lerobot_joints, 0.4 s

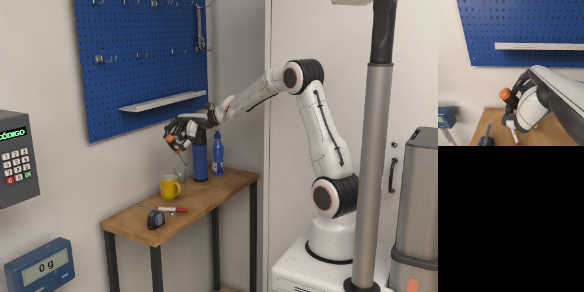R joints 26 21 97 69 45 -71, 767 -120 303, 36 53 -76, 93 -26 26, 13, tips 25 42 154, 25 89 155, 9 63 90, -14 60 80, -31 59 73. Torso joints 505. Camera -260 1112 762, 52 -81 -28, -84 -54 -2
{"j1.pos": 26.1, "j2.pos": 20.7, "j3.pos": 96.9, "j4.pos": 68.6, "j5.pos": 45.0, "j6.pos": -71.2, "grip.pos": 10, "thumb_x.pos": 24.6, "thumb_y.pos": 42.0, "thumb_z.pos": 154.2, "index_x.pos": 25.3, "index_y.pos": 89.4, "index_z.pos": 155.4, "middle_x.pos": 8.9, "middle_y.pos": 63.5, "middle_z.pos": 89.6, "ring_x.pos": -14.4, "ring_y.pos": 60.2, "ring_z.pos": 79.7, "little_x.pos": -31.0, "little_y.pos": 59.1, "little_z.pos": 72.6, "t1.pos": 505.0}

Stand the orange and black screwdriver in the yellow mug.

{"j1.pos": 30.4, "j2.pos": 29.4, "j3.pos": 89.3, "j4.pos": 80.4, "j5.pos": 46.4, "j6.pos": -68.5, "grip.pos": 0, "thumb_x.pos": 26.4, "thumb_y.pos": 57.7, "thumb_z.pos": 147.9, "index_x.pos": 27.9, "index_y.pos": 73.8, "index_z.pos": 148.9, "middle_x.pos": 8.9, "middle_y.pos": 63.5, "middle_z.pos": 89.5, "ring_x.pos": -14.7, "ring_y.pos": 60.7, "ring_z.pos": 79.3, "little_x.pos": -30.4, "little_y.pos": 59.0, "little_z.pos": 72.6, "t1.pos": 505.0}
